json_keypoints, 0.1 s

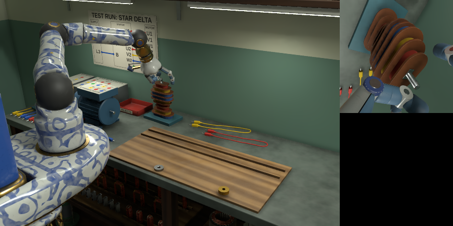R 666 101 177, 46 -1 -89, 89 -4 46, 85, tips 0 28 100, 54 31 147, -54 30 147. Base. Camera -529 -857 693, 73 55 -39, 59 -81 -3
{"arm": {"points": [611.4, 102.6, 283.8, 620.0, 103.2, 153.2, 712.9, 99.4, 201.2], "thumb": [0.0, 27.6, 99.9], "index": [53.5, 30.6, 146.7], "middle": [-53.7, 30.4, 146.8]}, "base": [0.0, 0.0, 0.000]}

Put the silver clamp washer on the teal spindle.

{"arm": {"points": [601.2, 94.3, 297.1, 609.6, 94.9, 166.3, 703.0, 91.0, 214.7], "thumb": [0.0, 28.1, 101.0], "index": [54.1, 30.4, 146.5], "middle": [-53.8, 30.3, 146.5]}, "base": [0.0, -0.1, 0.000]}
